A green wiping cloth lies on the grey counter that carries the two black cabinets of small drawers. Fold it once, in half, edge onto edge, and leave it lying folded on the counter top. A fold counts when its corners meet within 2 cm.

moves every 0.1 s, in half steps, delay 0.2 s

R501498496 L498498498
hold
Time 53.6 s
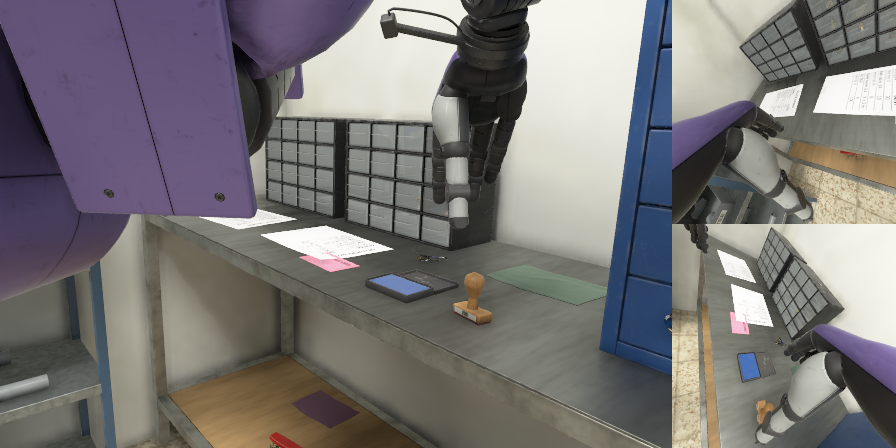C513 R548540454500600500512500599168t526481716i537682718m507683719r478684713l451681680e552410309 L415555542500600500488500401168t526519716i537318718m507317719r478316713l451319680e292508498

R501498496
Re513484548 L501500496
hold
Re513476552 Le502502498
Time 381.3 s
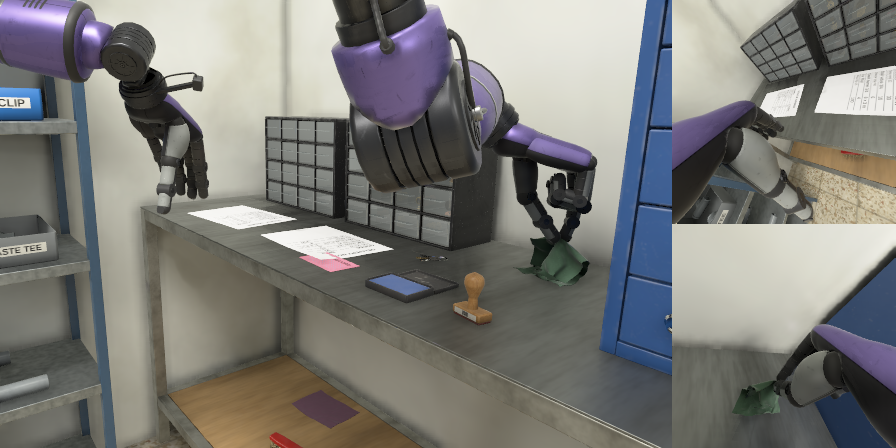C513 R613563500521598499598479495000t526571716i529595718m512578610r482575598l461573589e522509384 L414555542500600500488500401168t526519716i537318718m507317719r478316713l451319680e292456479

R512508500502496498500
R510510499502496498500
R510510499502494498500
R510510499
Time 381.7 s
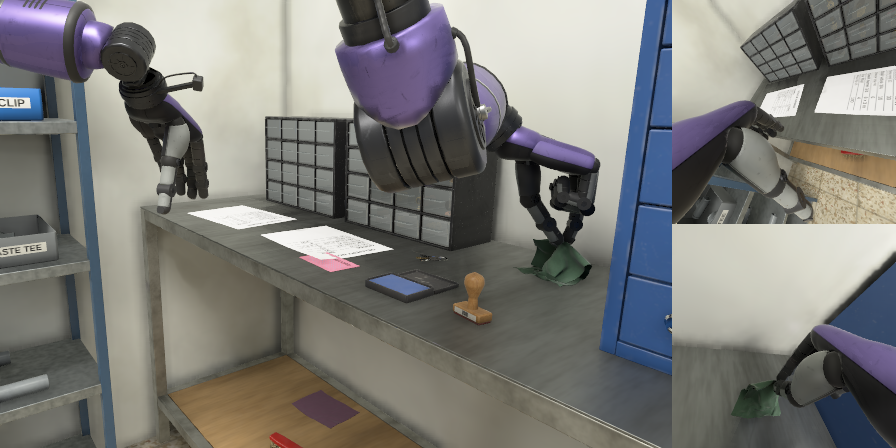C513 R615565501522598499598478497000t526571716i529595718m512578610r482575598l461573589e523509383 L414555542500600500488500401168t526519716i537318718m507317719r478316713l451319680e292456479

R512510500502496498500
R512508500502496498500
R510510499500494498500
R510510499500494498500
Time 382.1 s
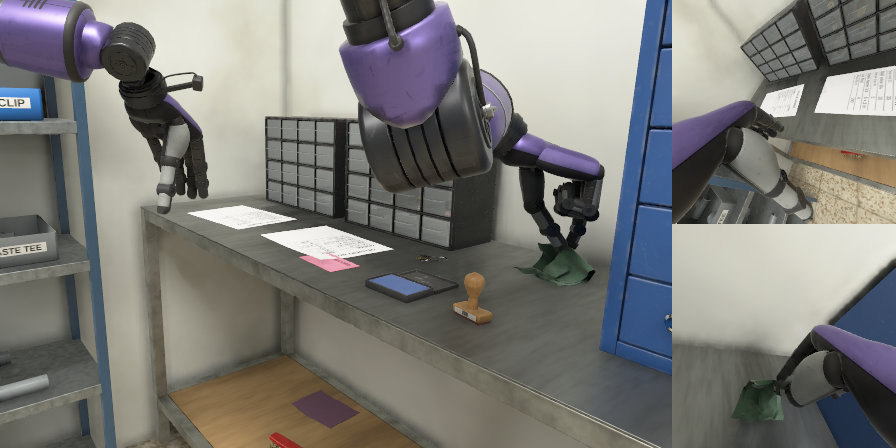C513 R618567501522597500597478500000t526571716i529595718m512578610r482575598l461573589e524508382 L414555542500600500488500401168t526519716i537318718m507317719r478316713l451319680e292456479

R510510499502496498500
R508510497502496498500
R505508497
R503506496502498498500
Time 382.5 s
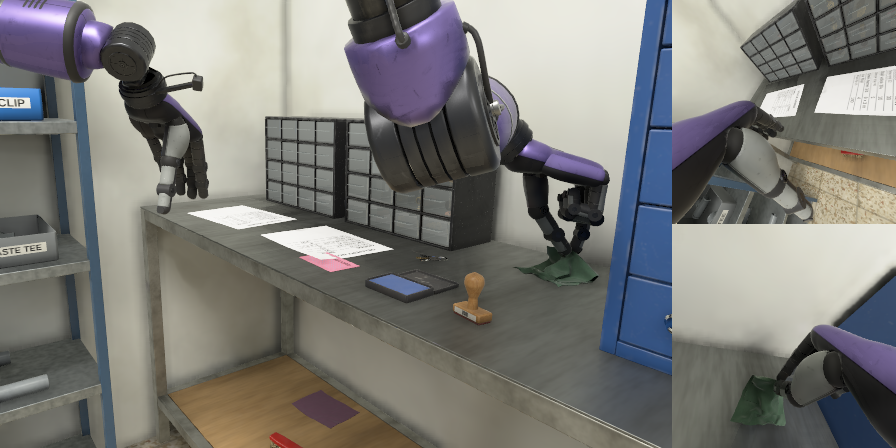C513 R620570502523597501597477504000t526571716i529595718m512578610r482575598l461573589e526508380 L414555542500600500488500401168t526519716i537318718m507317719r478316713l451319680e292456479

R502502498
R500500498500498500500
R500498498
hold
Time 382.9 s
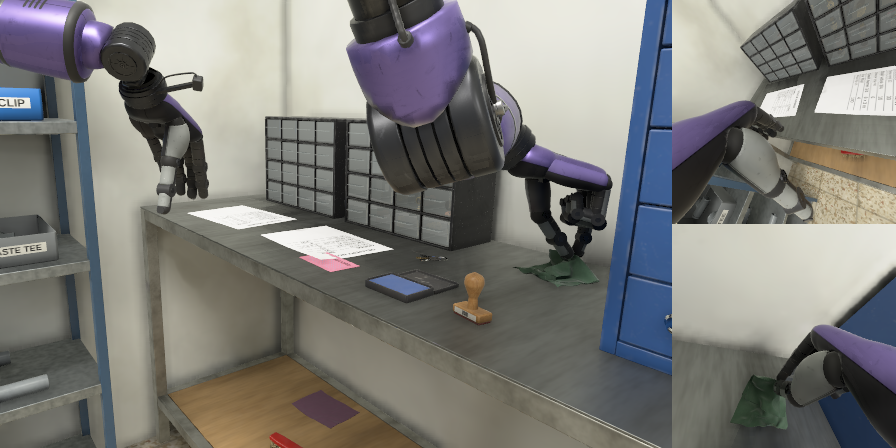C513 R621571502524597502597476506000t526571716i529595718m512578610r482575598l461573589e526508379 L414555542500600500488500401168t526519716i537318718m507317719r478316713l451319680e292456479

hold
R502500498502500502500
R504502499501500506500
R510506501498500512500
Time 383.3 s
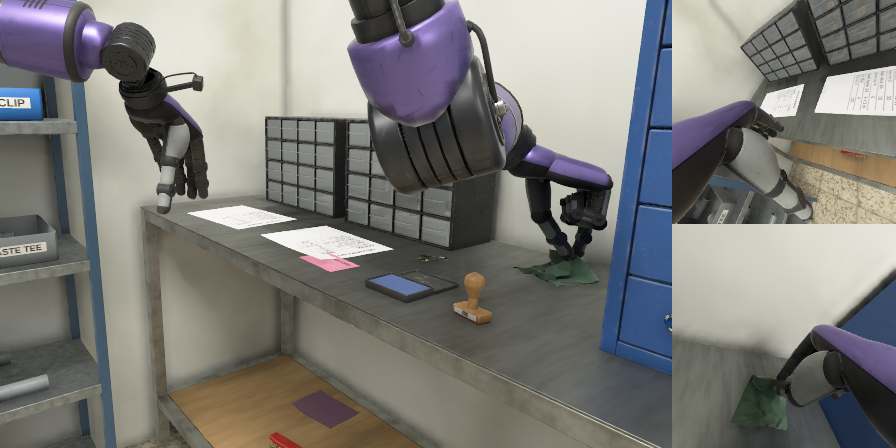C513 R621572502523597502597477506000t526571716i529595718m512578610r482575598l461573589e526508380 L414555542500600500488500401168t526519716i537318718m507317719r478316713l451319680e292456479

R512508502498498514500
R514508502500498516500
R512506500500498516500
R510506499500498516500
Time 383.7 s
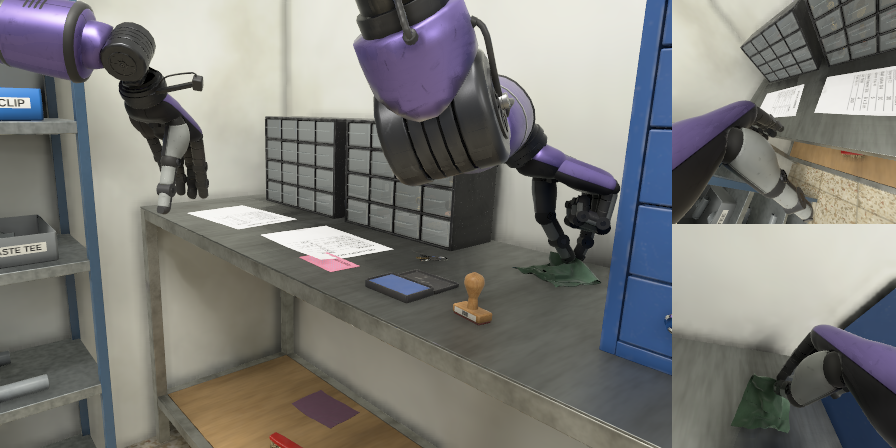C513 R623574503513599501599487507000t526571716i529595718m512578610r482575598l461573589e529506383 L414555542500600500488500401168t526519716i537318718m507317719r478316713l451319680e292456479

R508506501500498514500
R504506501501498510500
R502504498501500508500
R499500496501498504500
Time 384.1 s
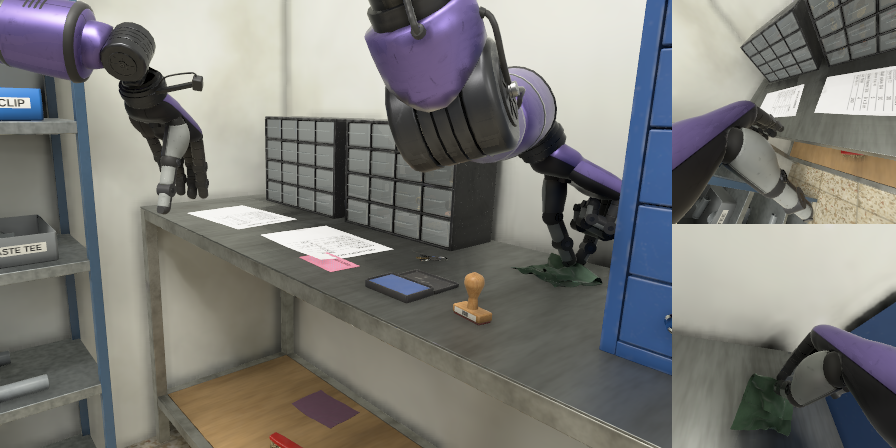C513 R624576504503600500600497509000t526571716i529595718m512578610r482575598l461573589e531503386 L414555542500600500488500401168t526519716i537318718m507317719r478316713l451319680e292456479

R497498495502496502500
R491500495501496504500
R490498497499494506500
R488498496499492508500
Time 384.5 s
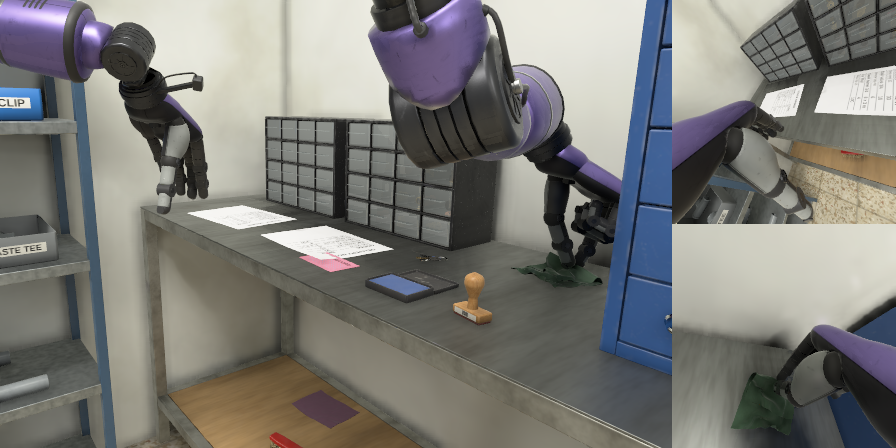C513 R623577503499600500599501511000t527571716i529595718m512578610r482575598l461573589e532502387 L414555542500600500488500401168t526519716i537318718m507317719r478316713l451319680e292456479

R488500496499492508500
R489500494499494508500
R489498494499494508500
R486498496501492508500
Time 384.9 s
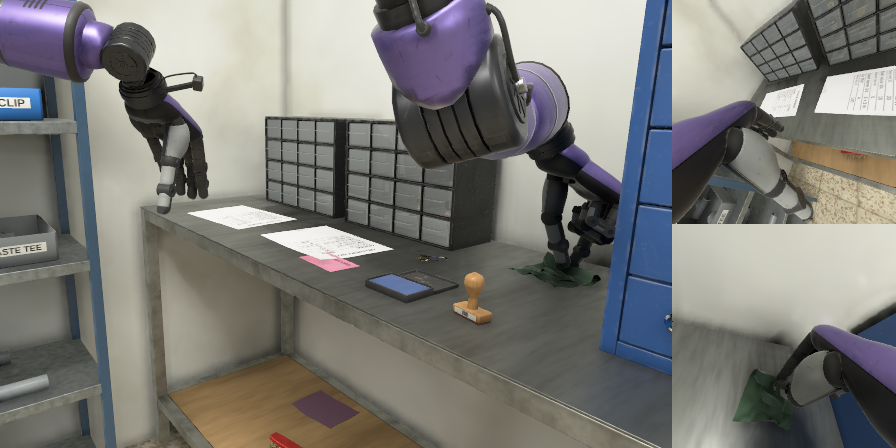C513 R620577503493600498598507517000t527571716i529595718m512578610r482575598l461573589e533502386 L414555542500600500488500401168t526519716i537318718m507317719r478316713l451319680e292456479

R489500494499492508500
R491500495499494506500
R492500497499498504500
hold
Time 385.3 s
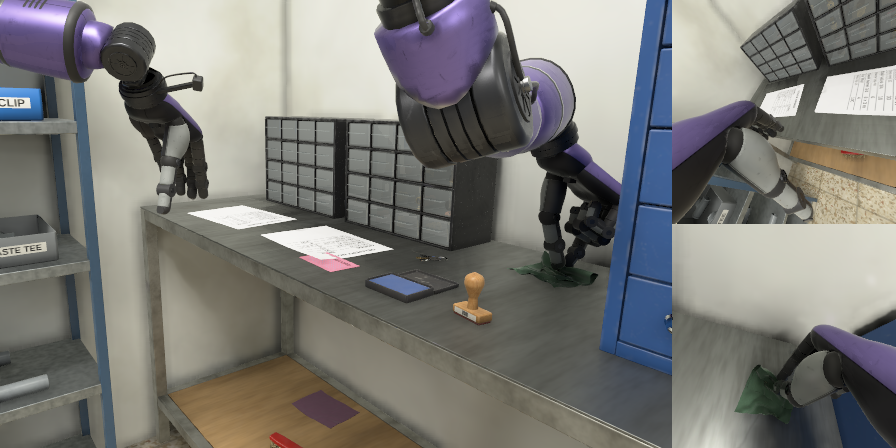C513 R618577502488599497597512522000t527571716i529595718m512578610r482575598l461573589e534502385 L414555542500600500488500401168t526519716i537318718m507317719r478316713l451319680e292456479

R496498497500500502500
hold
hold
hold
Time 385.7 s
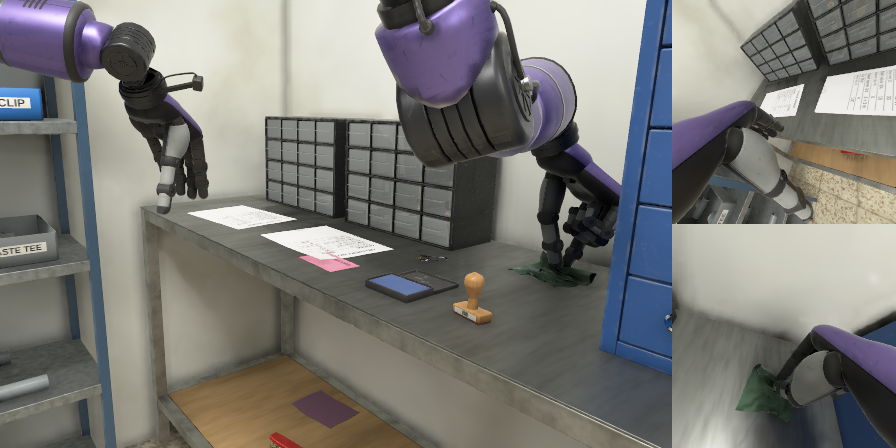C513 R617577502487599497597514522000t527571716i529595718m512578610r482575598l461573589e534502385 L414555542500600500488500401168t526519716i537318718m507317719r478316713l451319680e292456479

hold
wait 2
R497494495503500496500
R495486495503502492500e500496514
R491480493502502486500
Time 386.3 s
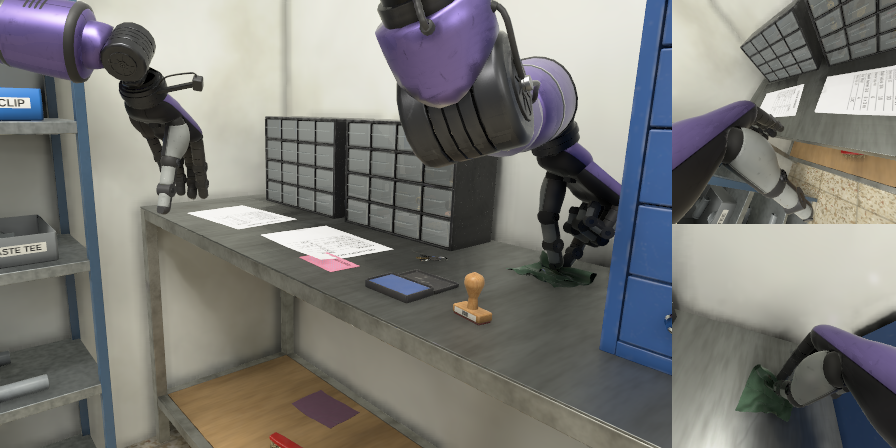C513 R617577502487599497597514522000t527571716i529595718m512578610r482575598l461573589e534502385 L414555542500600500488500401168t526519716i537318718m507317719r478316713l451319680e292456479

R491474493501504482500
R487470492501504480500
R487464492501506476500
R487462490502506474500
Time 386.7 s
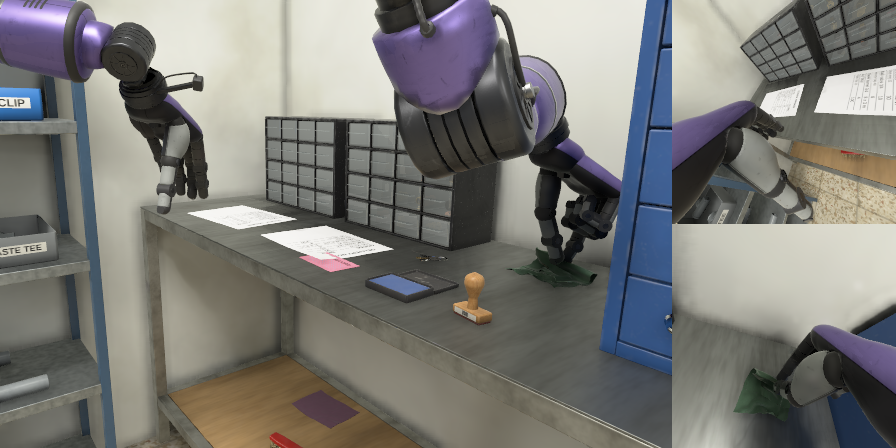C513 R616573502499600499598502520000t527571716i529595718m512578610r482575598l461573589e531506379 L414555542500600500488500401168t526519716i537318718m507317719r478316713l451319680e292456479

R488464488502506474500
R490464486502506474500
R492466485502506474500
R496466483500506474500
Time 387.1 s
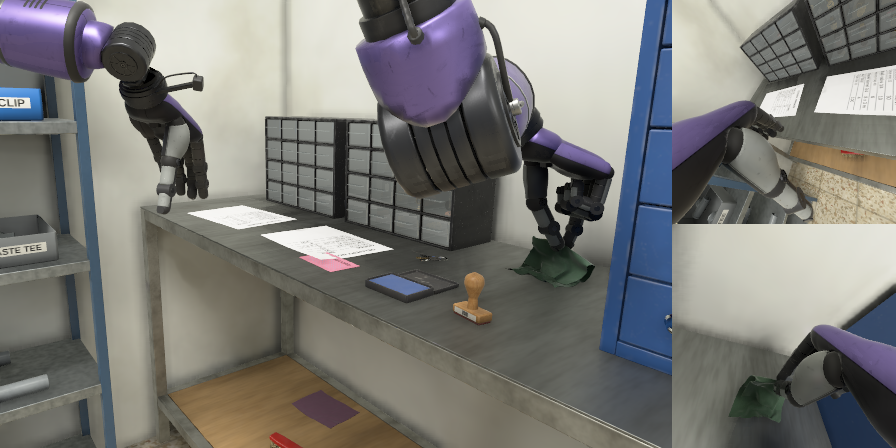C513 R615564500519598502597481515000t527571716i529595718m512578610r482575598l461573589e527510373 L414555542500600500488500401168t526519716i537318718m507317719r478316713l451319680e292456479

R497470481500506474500
R501470480502506472500
R505474478502506472500
R512478475502506472500
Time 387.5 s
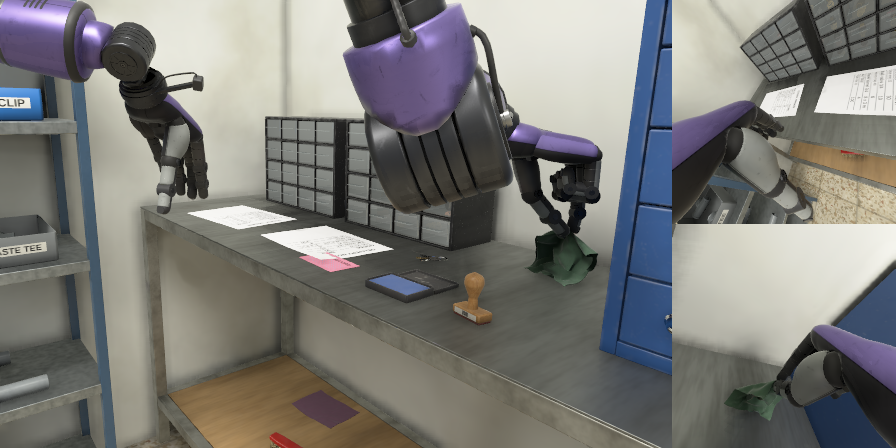C513 R616557497538592502592462510000t527571716i529595718m512578610r482575598l461573589e524512368 L414555542500600500488500401168t526519716i537318718m507317719r478316713l451319680e292456479

R516484474502506474500e504496513
R518490472502506474500
R522492473502506472500
R519496476501506476500
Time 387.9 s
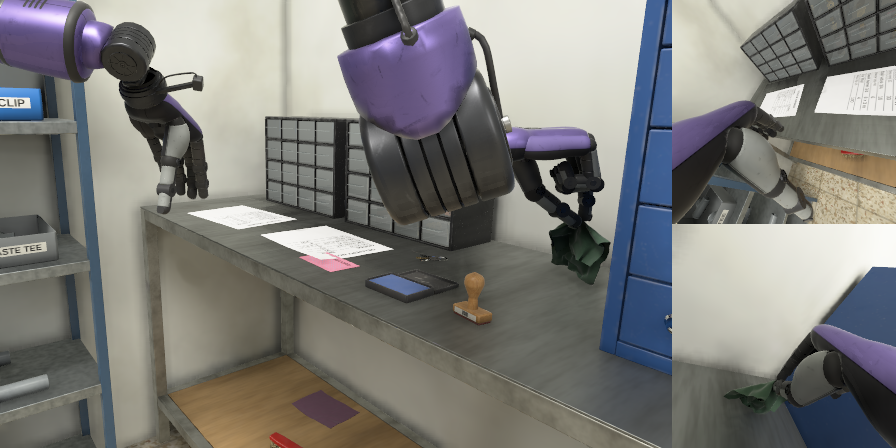C513 R619552492556583502583444505000t526572716i529595718m512578610r482575598l461573589e524513363 L414555542500600500488500401168t526519716i537318718m507317719r478316713l451319680e292456479

R517500480501506480500
R514500484502504484500
R512502488501502490500
hold
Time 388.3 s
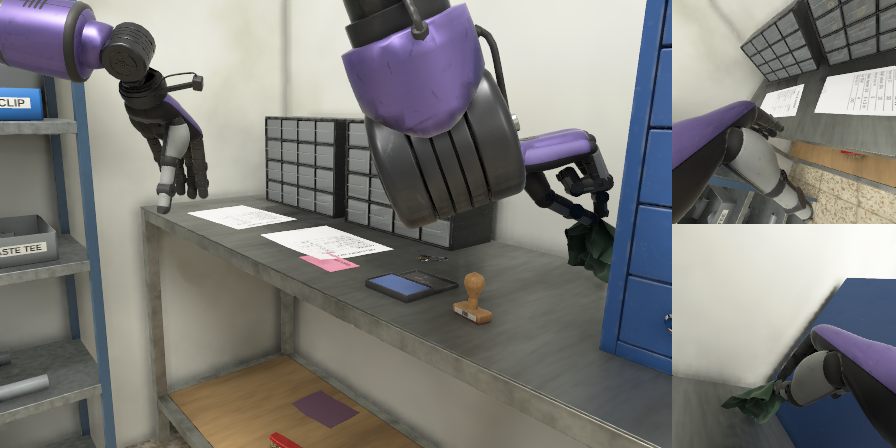C513 R624550488568573501573432502000t526572716i529595718m512578610r482575598l461573589e524513362 L414555542500600500488500401168t526519716i537318718m507317719r478316713l451319680e292456479

hold
hold
hold
hold
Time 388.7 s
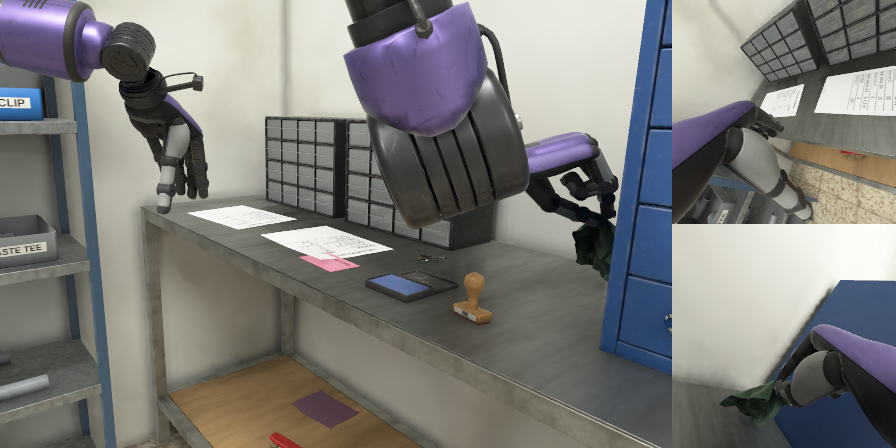C513 R625551487572570501570428501000t526572716i529595718m512578610r482575598l461573589e525513362 L415555542500600500488500401168t526519716i537318718m507317719r478316713l451319680e292456479

hold
hold
hold
R501498496500500498500
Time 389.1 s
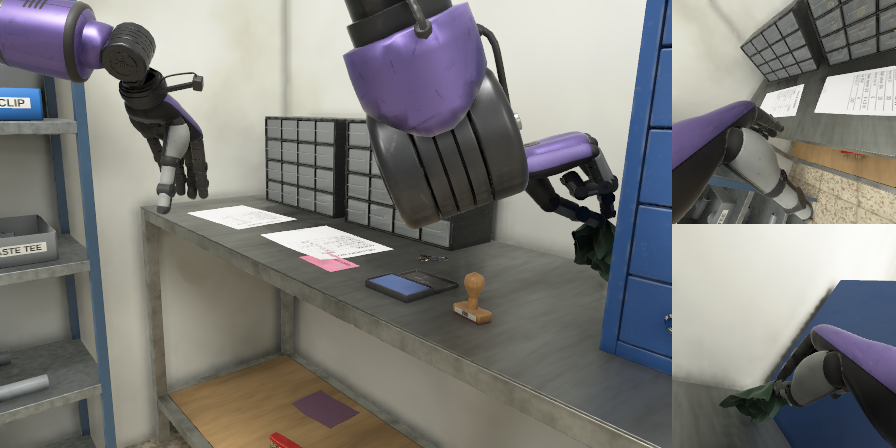C513 R625551487571570501570429501000t526572716i529595718m512578610r482575598l461573589e525513362 L414555542500600500488500401168t526519716i537318718m507317719r478316713l451319680e292456479

hold
hold
hold
R498498498
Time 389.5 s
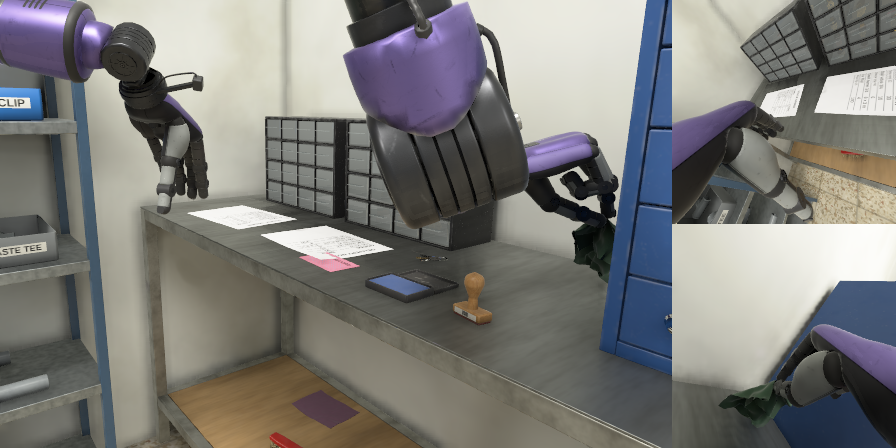C513 R625551487572569501569428501000t526572716i529595718m512578610r482575598l461573589e525513362 L414555542500600500488500401168t526519716i537318718m507317719r478316713l451319680e292456479

hold
hold
hold
hold
